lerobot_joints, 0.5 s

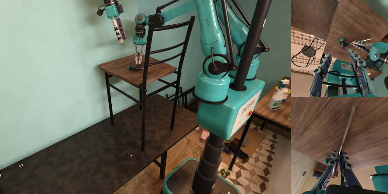R joints -30 44 115 27 94 80, 516 239 1275, -29 36 -89, -75 -66 -2, 4. L joints 25 22 94 6 104 -164, 494 369 1446, -17 -20 -97, 65 -76 4, 57. Torso joints 440. Camera -308 926 1675, 63 -57 -53, -67 -74 0
{"right_j1.pos": -30.3, "right_j2.pos": 43.9, "right_j3.pos": 114.7, "right_j4.pos": 27.1, "right_j5.pos": 93.7, "right_j6.pos": 79.6, "right_grip.pos": 3, "left_j1.pos": 25.4, "left_j2.pos": 21.5, "left_j3.pos": 93.5, "left_j4.pos": 6.1, "left_j5.pos": 103.7, "left_j6.pos": -164.2, "left_grip.pos": 49, "t1.pos": 439.8}

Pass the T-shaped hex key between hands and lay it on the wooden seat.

{"right_j1.pos": -30.2, "right_j2.pos": 44.6, "right_j3.pos": 116.0, "right_j4.pos": 27.1, "right_j5.pos": 93.8, "right_j6.pos": 79.5, "right_grip.pos": 0, "left_j1.pos": 25.3, "left_j2.pos": 21.5, "left_j3.pos": 93.3, "left_j4.pos": 6.2, "left_j5.pos": 103.6, "left_j6.pos": -164.1, "left_grip.pos": 49, "t1.pos": 439.8}
